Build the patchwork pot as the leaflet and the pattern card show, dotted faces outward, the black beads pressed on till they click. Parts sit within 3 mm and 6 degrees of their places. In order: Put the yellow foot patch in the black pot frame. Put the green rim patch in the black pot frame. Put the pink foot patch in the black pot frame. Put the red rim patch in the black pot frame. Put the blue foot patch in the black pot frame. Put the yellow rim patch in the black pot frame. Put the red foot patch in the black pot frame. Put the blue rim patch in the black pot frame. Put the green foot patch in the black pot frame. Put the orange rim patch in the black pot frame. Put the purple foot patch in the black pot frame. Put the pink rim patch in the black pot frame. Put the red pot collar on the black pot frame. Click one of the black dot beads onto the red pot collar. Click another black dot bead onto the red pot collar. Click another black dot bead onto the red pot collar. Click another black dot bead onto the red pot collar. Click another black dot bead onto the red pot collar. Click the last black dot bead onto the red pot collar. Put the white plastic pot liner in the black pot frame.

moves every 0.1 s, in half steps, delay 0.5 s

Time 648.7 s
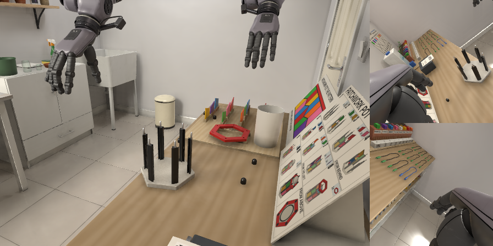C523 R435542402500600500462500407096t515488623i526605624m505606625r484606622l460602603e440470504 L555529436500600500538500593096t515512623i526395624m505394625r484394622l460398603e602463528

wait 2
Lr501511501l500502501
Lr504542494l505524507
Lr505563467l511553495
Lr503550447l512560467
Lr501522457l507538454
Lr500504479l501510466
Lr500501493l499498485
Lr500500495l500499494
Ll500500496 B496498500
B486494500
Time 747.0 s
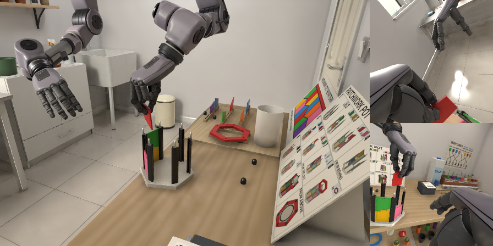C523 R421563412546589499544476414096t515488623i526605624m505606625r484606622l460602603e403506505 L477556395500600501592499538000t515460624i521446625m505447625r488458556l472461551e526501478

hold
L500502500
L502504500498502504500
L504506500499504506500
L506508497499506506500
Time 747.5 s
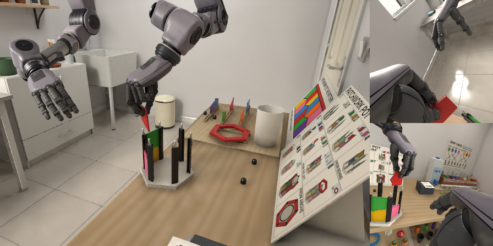C523 R420563410546589499544476414096t515488623i526605624m505606625r484606622l460602603e402506503 L477556393500600501592499538000t515460624i521446625m505447625r488458556l472461551e525501476

L504508496499506506500
L502508498499504506500
L502508498499504506500
L500510500
L500510500
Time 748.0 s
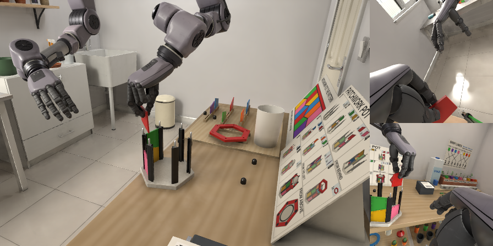C523 R420563410547589499544476414096t515488623i526605624m505606625r484606622l460602603e402506503 L477557393497600500593502536000t515460624i521446625m505447625r488458556l472461551e527501475

L500510500
L500512500
L500512500
L500510500
L500510498
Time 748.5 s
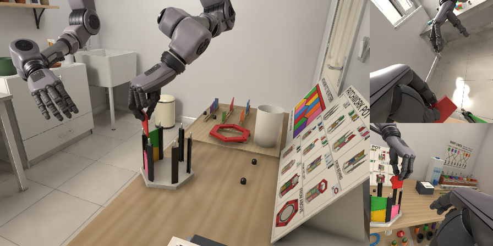C523 R420563410546589499544476414096t515488623i526605624m505606625r484606622l460602603e402506503 L477559392493600499594507533000t515460624i521446625m505447625r488458556l472461551e530500473

L500508498
hold
hold
hold
hold
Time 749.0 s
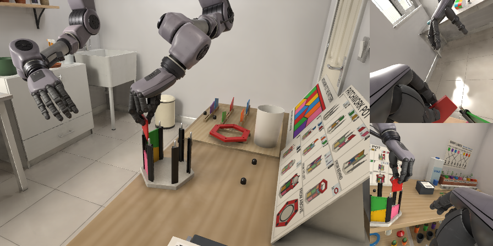C523 R420563410546589499544476414096t515488623i526605624m505606625r484606622l460602603e402506503 L477562392493600499594507533000t515460624i521446625m505447625r488458556l472461551e529500473

L500500502
hold
hold
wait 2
L500504500
L500506500
